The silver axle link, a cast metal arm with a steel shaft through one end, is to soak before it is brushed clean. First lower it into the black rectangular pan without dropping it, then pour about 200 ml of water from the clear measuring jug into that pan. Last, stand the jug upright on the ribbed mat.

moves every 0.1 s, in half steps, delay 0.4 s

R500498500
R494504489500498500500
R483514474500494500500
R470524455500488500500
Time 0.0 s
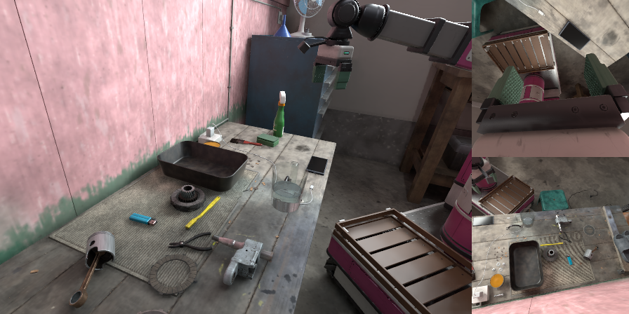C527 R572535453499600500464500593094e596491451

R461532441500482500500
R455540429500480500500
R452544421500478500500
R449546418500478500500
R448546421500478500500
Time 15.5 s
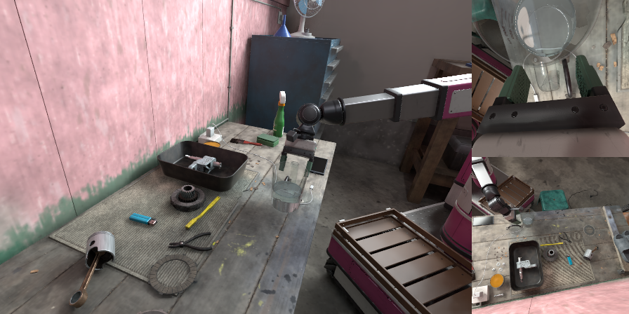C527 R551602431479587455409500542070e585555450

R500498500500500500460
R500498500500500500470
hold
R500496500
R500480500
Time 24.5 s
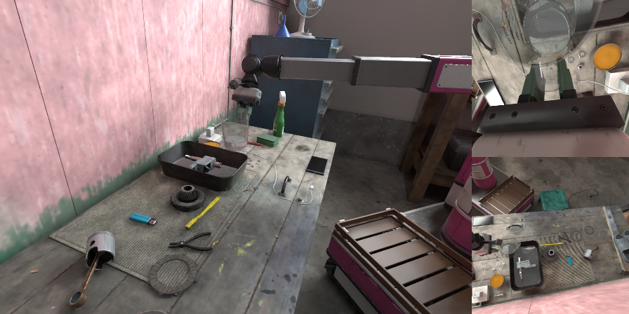C527 R509577483481589459408499540022e541531494

R499496498498500501500
hold
R502496499498500501500
hold
hold
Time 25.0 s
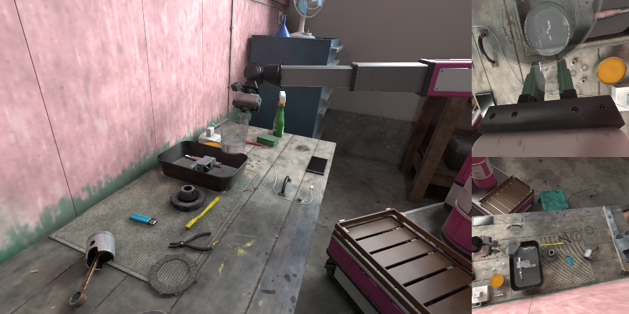C527 R508580482478585452408499540022e542536498

hold
R483494487498500501500
R463492472498502501500
R443492458498504501500
R433494447498506501500
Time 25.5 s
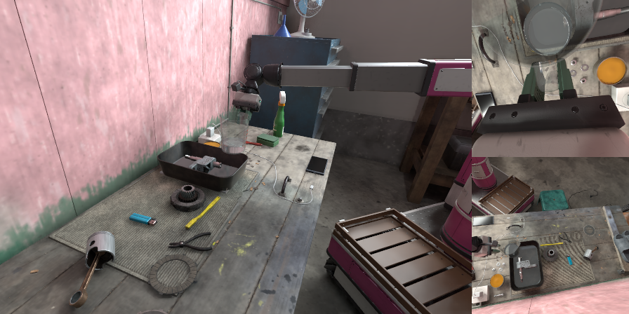C527 R508580482478585451408500540022e543536498

R425492441498506501500
R424490437498506501500
R421490436498506501500
R418492433498506501500
R413492432499506503500
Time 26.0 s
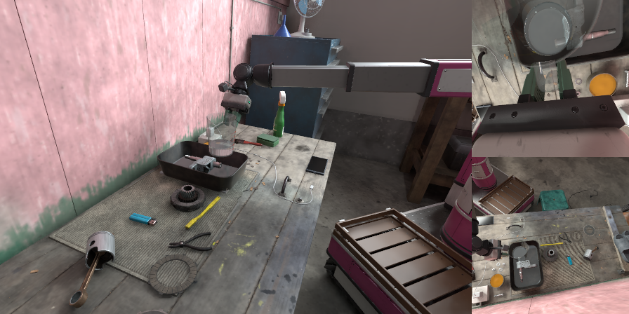C527 R494579470477584452410500543022e529536488

R413490430499506503500
R412494433498506501500
R412498433498506501500
R412498435498506501500
R417496436498506501500
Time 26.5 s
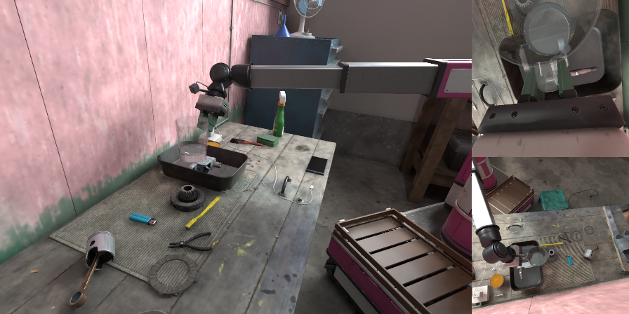C527 R470577451473584453413499549022e509534472

R417498437500506500500
R422508438501506502500
R440540455499504503500
R466574474
R483586489
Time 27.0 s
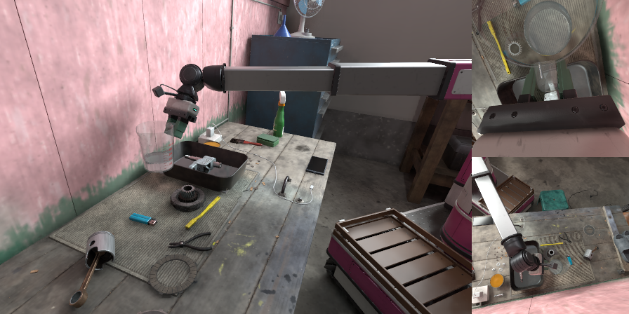C527 R449578436472585455415500553022e487535455

R492576494
R497558497
R499540498
R499526498
R497516499
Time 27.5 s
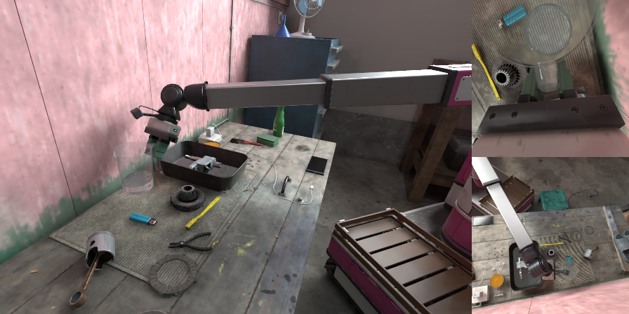C527 R439597428470584455416499555022e478551449

hold
R500502500
R500502500500502500500
hold
hold
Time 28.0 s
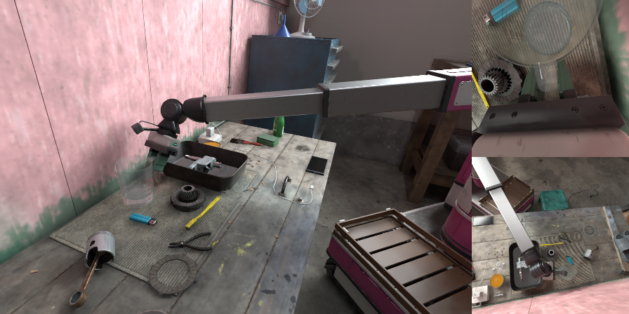C527 R439602428470584455416500555022e478558449

R500496500498500501500
hold
hold
hold
R499498498500500500539
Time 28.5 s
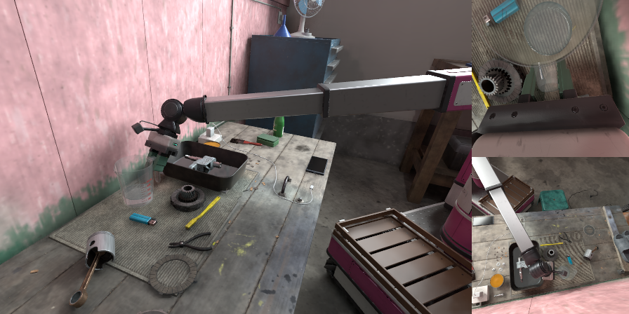C527 R439602428470584454417500555022e478558449

hold
hold
hold
hold
R506488506502500499500
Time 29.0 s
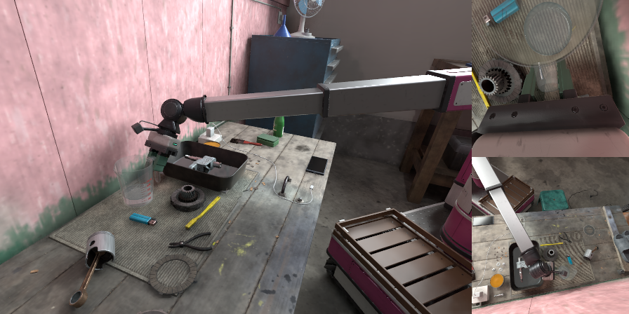C527 R439602428470584455417500555052e478558449

R511476513
R516454522
R518436528
R519422530
R518416528
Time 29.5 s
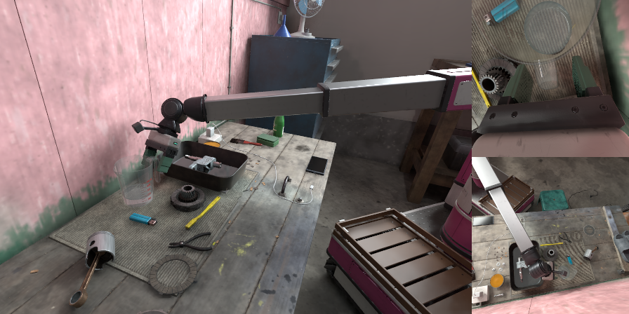C527 R440600430470584455417500555061e479556450

R517416526
R517424524
R513436519
R511452513
R504470507
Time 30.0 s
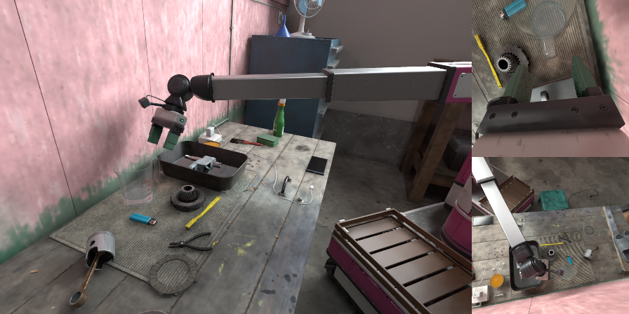C527 R445579438470584455417500555061e484538457

hold
hold
hold
hold
hold
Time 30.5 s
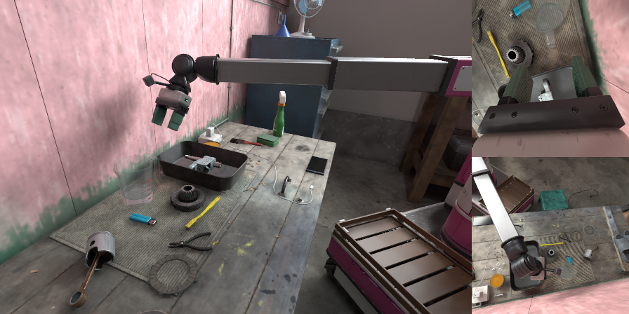C527 R447571440470584455417500555061e486528460

hold
R502498499
hold
hold
hold
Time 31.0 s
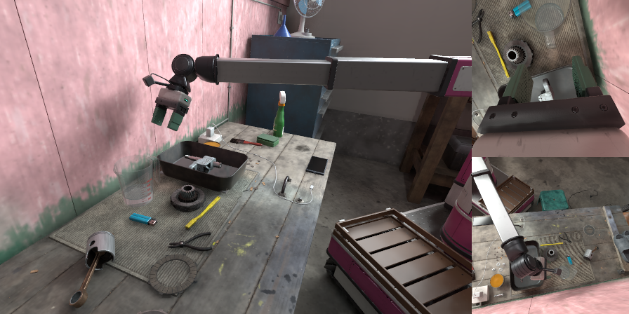C527 R447571440470584455417500555061e486529460

hold
hold
hold
hold
hold
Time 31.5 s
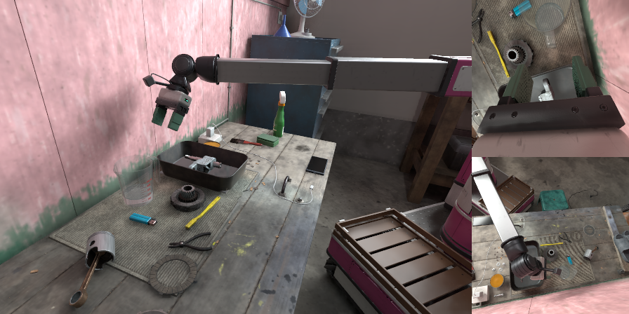C527 R447571440470584455417500555061e486529460

hold
hold
hold
hold
hold
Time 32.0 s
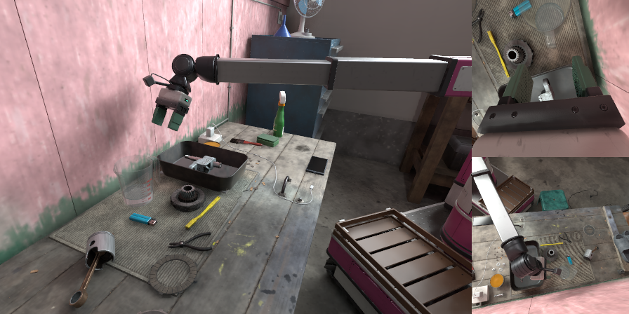C527 R447571440470584455417500555061e486529460

done
